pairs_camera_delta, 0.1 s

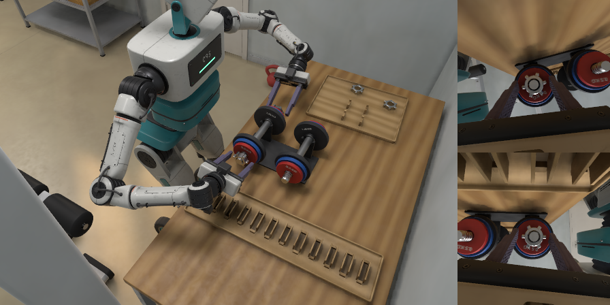R 36 28 1163, 43 -34 84, -85 -46 25, 70. L 184 -161 1323, -42 89 -20, 85 31 -43, 70. Base. Camera 988, -1 -65 -76

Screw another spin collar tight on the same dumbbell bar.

R: position x=+0 y=+0 z=+1 rotation rx=-4.5 ry=+5.7 rz=-4.8 | L: position x=+0 y=+0 z=+0 rotation rx=+5.0 ry=-5.7 rz=+4.8 | base forward=+0 left=+0 turn_left=+0.0
